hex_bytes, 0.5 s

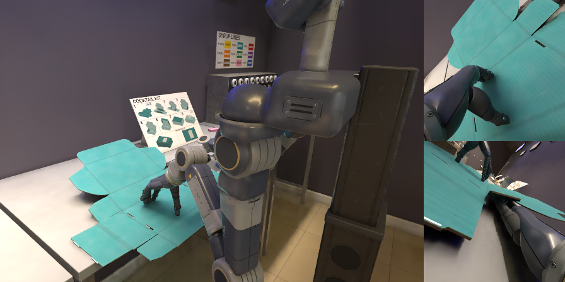R -126 529 1017, -30 88 -37, -56 -48 -68, 29, tips 57 104 74, 27 143 97, 4 153 102, -17 145 97, -40 122 85. L -133 468 749, -4 100 3, 80 5 -60, 96, tips 16 9 123, 21 -106 124, 4 -106 125, -13 -107 122, -28 -104 102. Base. Camera 1368, 1 31 95, 100 -4 0

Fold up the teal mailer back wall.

800800800800800800AC67EF80480F7FB80380480080080080080080080080080080E80184E7D97F6806000800800800800800800800800800800800800800800800800800800
